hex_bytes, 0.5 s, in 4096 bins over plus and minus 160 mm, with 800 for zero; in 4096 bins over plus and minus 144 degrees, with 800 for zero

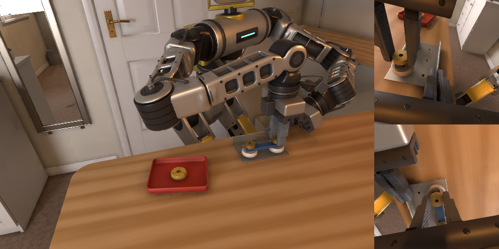R 198 364 521, 1 100 1, 19 0 -98, 25. L 202 387 585, -88 45 -14, -15 0 99, 3. Base. Camera 1189, -5 51 86, 100 9 0

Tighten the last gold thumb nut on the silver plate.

8018008007FD7FEA7EFED800800800800800800FED800800800
